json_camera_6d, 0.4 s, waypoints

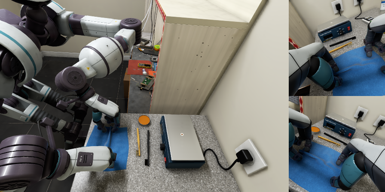R -156 233 478, -9 53 84, 99 1 11, 25, tips 21 26 153, 22 89 155, 9 55 92. L -154 143 576, -6 85 53, -99 0 -11, 8, tips 22 -38 153, 23 -78 155, 9 -54 90. Camera 647, 8 -71 -70
{"right": {"position": [-0.156, 0.233, 0.478], "rotation": [-0.052, -0.845, 0.532, 0.994, 0.005, 0.106], "gripper": 0.025, "thumb": [0.021, 0.026, 0.153], "index": [0.022, 0.089, 0.155], "middle": [0.009, 0.055, 0.092]}, "left": {"position": [-0.154, 0.143, 0.576], "rotation": [0.093, 0.532, -0.841, -0.994, -0.003, -0.111], "gripper": 0.008, "thumb": [0.022, -0.038, 0.153], "index": [0.023, -0.078, 0.155], "middle": [0.009, -0.054, 0.090]}}

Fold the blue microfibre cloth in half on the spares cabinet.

{"right": {"position": [-0.158, 0.237, 0.482], "rotation": [-0.052, -0.846, 0.531, 0.994, 0.006, 0.107], "gripper": 0.025, "thumb": [0.021, 0.026, 0.153], "index": [0.022, 0.089, 0.155], "middle": [0.009, 0.055, 0.092]}, "left": {"position": [-0.154, 0.144, 0.577], "rotation": [0.092, 0.533, -0.841, -0.994, -0.002, -0.111], "gripper": 0.010, "thumb": [0.022, -0.037, 0.153], "index": [0.023, -0.078, 0.155], "middle": [0.009, -0.054, 0.091]}}
